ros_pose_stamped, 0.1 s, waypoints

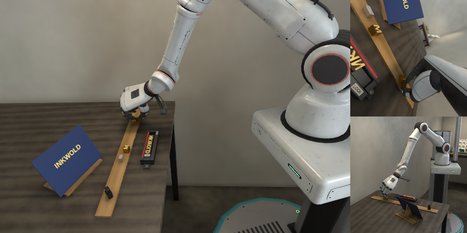R 512 -510 37, -5 -50 -87, 99 -14 3, 6, tips 21 45 177, 22 84 178, 9 62 105, -14 57 94, -30 55 84. Camera 541 451 663, -18 -81 -56, -97 25 -5
pose: {position: {x: 0.5122, y: -0.5096, z: 0.0368}, orientation: {x: 0.733, y: 0.629, z: -0.187, w: 0.181}}
gripper: {position: 0.0065}
thumb: {thumb_x: 0.0215, thumb_y: 0.0451, thumb_z: 0.1769}
index: {index_x: 0.0224, index_y: 0.0838, index_z: 0.1784}
middle: {middle_x: 0.0086, middle_y: 0.0619, middle_z: 0.1053}
ring: {ring_x: -0.0139, ring_y: 0.0570, ring_z: 0.0937}
little: {little_x: -0.0301, little_y: 0.0554, little_z: 0.0845}

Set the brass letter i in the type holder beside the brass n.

pose: {position: {x: 0.5123, y: -0.5098, z: 0.0367}, orientation: {x: 0.731, y: 0.633, z: -0.184, w: 0.178}}
gripper: {position: 0.0000}
thumb: {thumb_x: 0.0225, thumb_y: 0.0621, thumb_z: 0.1718}
index: {index_x: 0.0244, index_y: 0.0688, index_z: 0.1734}
middle: {middle_x: 0.0086, middle_y: 0.0608, middle_z: 0.1005}
ring: {ring_x: -0.0139, ring_y: 0.0571, ring_z: 0.0898}
little: {little_x: -0.0301, little_y: 0.0554, little_z: 0.0806}
